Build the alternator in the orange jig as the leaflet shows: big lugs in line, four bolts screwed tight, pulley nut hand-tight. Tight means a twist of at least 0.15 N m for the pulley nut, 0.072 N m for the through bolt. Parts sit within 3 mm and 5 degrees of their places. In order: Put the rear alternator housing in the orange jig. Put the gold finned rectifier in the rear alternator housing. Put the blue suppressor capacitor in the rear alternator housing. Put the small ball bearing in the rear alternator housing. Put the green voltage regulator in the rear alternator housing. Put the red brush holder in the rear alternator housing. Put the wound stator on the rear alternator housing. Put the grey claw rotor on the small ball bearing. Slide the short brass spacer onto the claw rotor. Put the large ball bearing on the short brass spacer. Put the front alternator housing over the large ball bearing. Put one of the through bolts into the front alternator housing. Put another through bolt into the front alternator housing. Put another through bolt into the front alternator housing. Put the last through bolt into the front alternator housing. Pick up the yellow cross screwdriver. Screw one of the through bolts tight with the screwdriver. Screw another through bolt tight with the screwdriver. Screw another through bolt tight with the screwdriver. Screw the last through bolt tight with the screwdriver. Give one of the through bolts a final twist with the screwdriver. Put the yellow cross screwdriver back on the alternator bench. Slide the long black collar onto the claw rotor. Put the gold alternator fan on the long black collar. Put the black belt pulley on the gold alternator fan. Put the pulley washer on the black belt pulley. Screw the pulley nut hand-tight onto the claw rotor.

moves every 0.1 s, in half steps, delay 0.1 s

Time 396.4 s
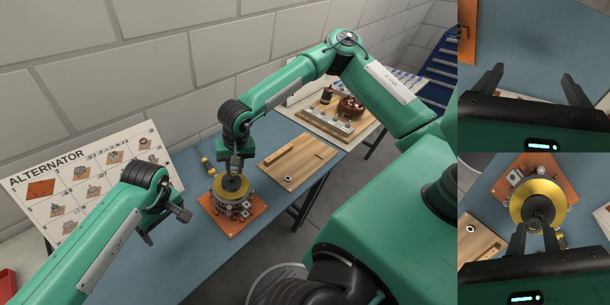C545 R502635359501600501401501483027e578559409 L457642317500600500435500424096e435583228

hold
hold
hold
hold
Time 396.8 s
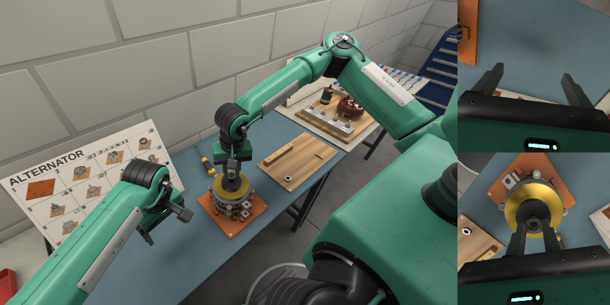C545 R501636359501600500401501483027e578559409 L458641317500600500435500424096e435583228

hold
hold
R506500500
hold
hold
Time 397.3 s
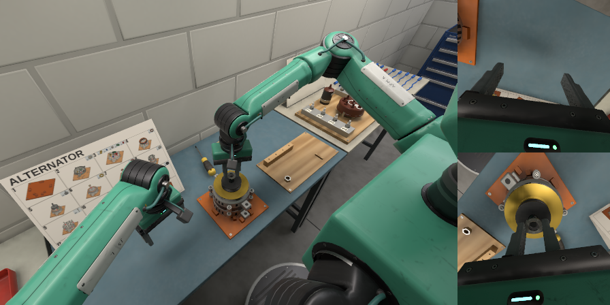C545 R501636359501600500401501483027e578559409 L457642317500600500435500424096e435583228

hold
R503502500
R503506500503500500500
R503510500
R503514500
